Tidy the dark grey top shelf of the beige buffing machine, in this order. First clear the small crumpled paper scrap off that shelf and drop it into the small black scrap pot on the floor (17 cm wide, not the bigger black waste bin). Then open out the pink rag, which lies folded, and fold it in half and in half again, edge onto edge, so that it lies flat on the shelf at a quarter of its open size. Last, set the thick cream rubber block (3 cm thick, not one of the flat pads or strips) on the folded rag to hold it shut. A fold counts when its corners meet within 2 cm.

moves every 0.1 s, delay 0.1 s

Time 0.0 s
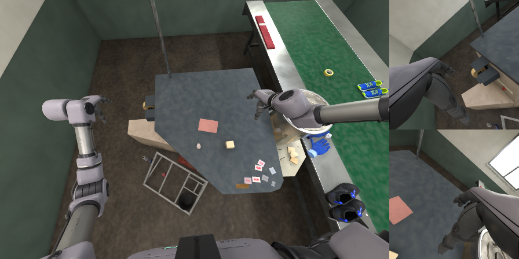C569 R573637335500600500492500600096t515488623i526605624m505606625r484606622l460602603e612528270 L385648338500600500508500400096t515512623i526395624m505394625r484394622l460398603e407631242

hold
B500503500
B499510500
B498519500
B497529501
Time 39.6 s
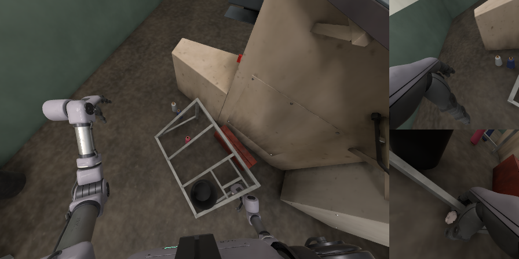C569 R573767230513597479451525584042t515518624i523574625m505576625r486578622l466577609e575645185 L385648338500600500508500400096t515512623i526395624m505394625r484394622l460398603e407631242

Rt500498500
Rm500501500
hold
hold
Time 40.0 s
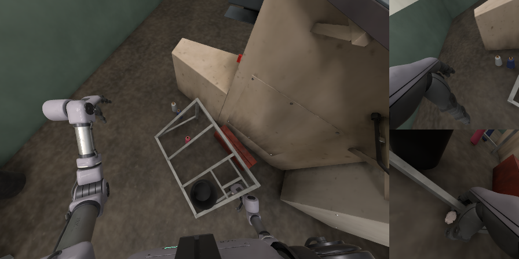C569 R573767230513597479451525584045t515517624i523576625m505577625r486578622l466577609e575645185 L385648338500600500508500400096t515512623i526395624m505394625r484394622l460398603e407631242

R499494503506499504500t500503500i500497500m500497500r500497500l501497500
R497489506512499508500t500505500i500495500m500495500r500495500l501495500
R495491508514500509500
R494495510513500508500t500504500i500496500m500496500r500495500l501497500
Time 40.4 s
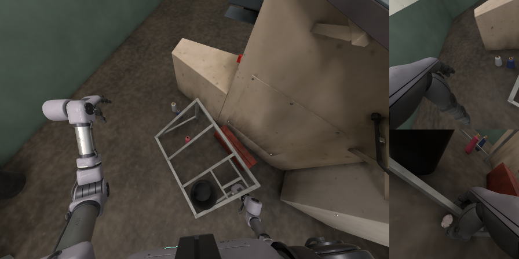C569 R572765232505599490449511585038t515520624i523573625m505574625r487574622l466574609e574644183 L385648338500600500508500400096t515512623i526395624m505394625r484394622l460398603e407631242

R493499512510500506500t500503500i500499500m500499500r500497500
R495502511508500504500t500499500m500499500r500499500
R497502507t499500500i500499500r500499500l500499500
R499501502t500505499i500497500m500498500
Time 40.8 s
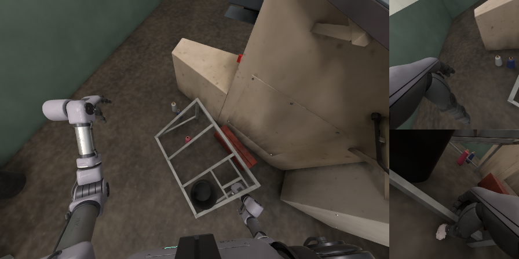C569 R570764237497600505449494586034t515522624i523571625m505571625r487571622l467572609e572646186 L385648338500600500508500400096t515512623i526395624m505394625r484394622l460398603e407631241

Rt500501500i500499500m500499500
Rt501503500i500499500m500499500
Rt500498500i500501500
Rt500499500i500501500r500501500
hold
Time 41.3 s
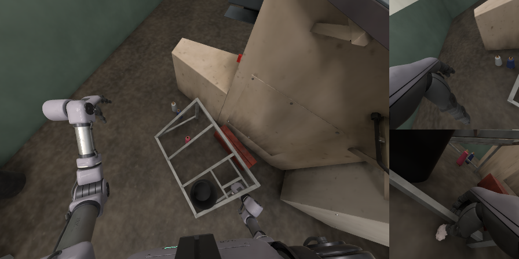C569 R570764237497600505449495586030t515525624i522569625m505570625r487570622l467571609e571646187 L385648337500600500508500400096t515512623i526395624m505394625r484394622l460398603e407631242

R500501500
hold
hold
R500500500t500497500i500502500m500503500r500502500l500502500
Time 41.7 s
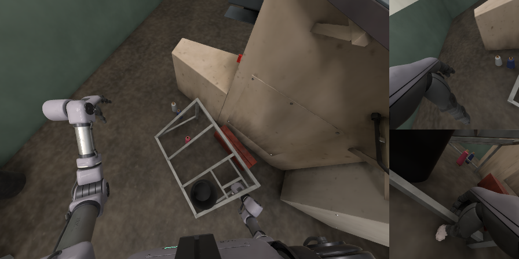C569 R570765237497600504449495586032t515524624i523570625m505570625r487571622l467571609e571646187 L385648338500600500508500400096t515512623i526395624m505394625r484394622l460398603e407631242

R500501498500501500500i500503500
R500501496i500502500
R499500495t500497500i500503500m500503500r500503500l499503500
R499500496m500502500r500502500
R500501496t500495500i500505500m500505500r500505500l499505500
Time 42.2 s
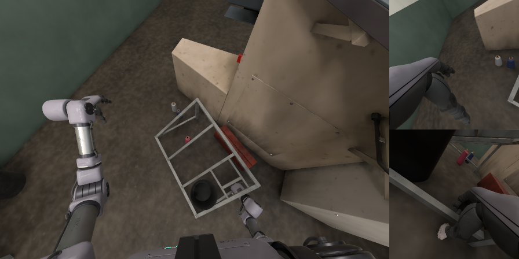C569 R569765236497600504450495586037t515521624i523573625m505573625r487573622l466573609e571646186 L385648338500600500508500400096t515512623i526395624m505394625r484394622l460398603e407631242

R500501496t500498500i500502500m500502500r500502500l500502500
R500500497t500496500i500504500m500504500r500504500l499504500
R500500496t500498500i500501500m500501500r500501500l500501500
R500500496t500495500i500505500m500504500r500504500l499504500
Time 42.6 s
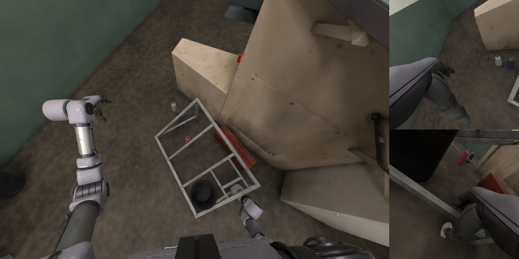C569 R569765234497600504450495586045t515517624i523577625m505577625r487577622l466577609e571646186 L385648338500600500508500400096t515512623i526395624m505394625r484394622l460398603e407631242

R499501495t500499500i500501500m500501500r500501500l500501500
R499501496t500496500i500504500m500504500r500504500l499504500
R500500496t500499500i500501500m500501500r500501500l500501500
R500500496t500495500i500504500m500504500r500505500l499504500
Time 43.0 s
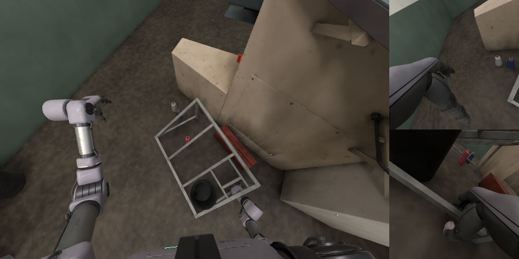C569 R569765232497600505450495586051t515514624i523580625m505580625r486580622l465581610e570646185 L385648338500600500508500400096t515512623i526395624m505394625r484394622l460398603e407631242

R500500496t500499500i500501500m500501500r500501500l500501500
R500501496t500496500i500504500m500504500r500504500l499504500
R500501496t500499500i500501500m500501500r500501500l500501500
R499500497t500496500i500504500m500504500r500504500l499503500
